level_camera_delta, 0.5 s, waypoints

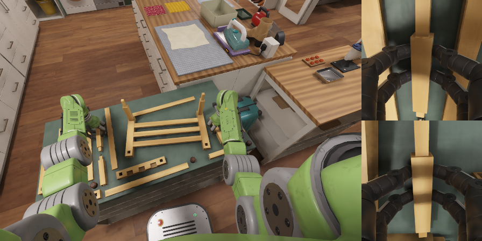R 202 781 454, 0 100 0, 94 0 33, 18, tips 18 -16 146, 18 17 146, -18 17 145, -18 -17 146. L -454 781 425, 0 100 0, 94 0 33, 18, tips 19 17 145, 18 -17 145, -18 -17 145, -18 17 146. Base. Camera 801, 0 84 55, 100 0 0

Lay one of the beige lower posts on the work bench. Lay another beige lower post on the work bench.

R500501500500500500502t500498500i500501500m500501500r500498500 L500500500500500500502t500501500i500498500m500498500r500502500 B500500501
